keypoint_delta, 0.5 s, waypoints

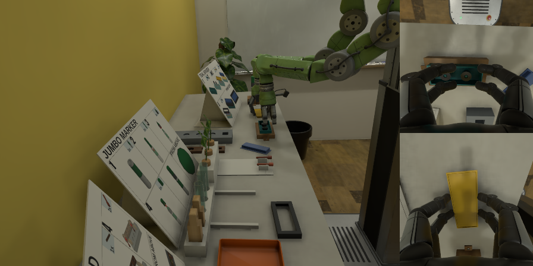R 280 510 1478, 0 100 0, 99 0 -12, 47, tips 18 -36 147, 18 28 147, -18 30 148, -18 -32 148. L 267 472 1209, 7 100 -1, -12 0 -99, 35, tips 18 26 131, 18 -25 131, -18 -25 131, -18 25 131. Base. Camera 526, -3 38 92, 100 8 0

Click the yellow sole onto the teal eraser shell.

R500500500519501498481501503t500526492i500461482m500461483r500539484 L500490501499499495500499504t500500500i500500500m500500500r500500499 B500500500
